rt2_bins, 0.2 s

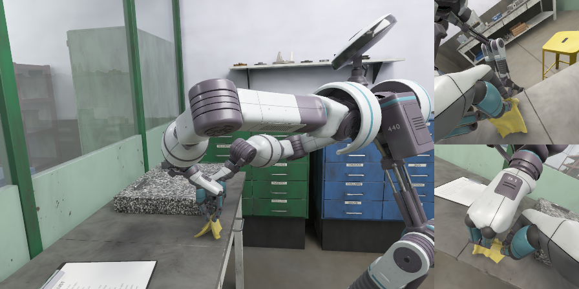R 395 479 927, -17 13 -98, 70 72 -2, 0, tips 23 46 154, 26 65 155, 9 56 79. L 346 526 928, -3 2 -100, 70 72 0, 0, tips 22 -48 151, 25 -70 153, 9 -56 78. Camera -533 1104 1401, 80 -56 -19, -58 -81 -4

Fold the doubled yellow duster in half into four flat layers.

0 118 118 142 129 128 126 255 128 128 128 128 128 128 128 128 128 118 118 142 129 127 125 255 128 128 128 128 128 128 128 128 128
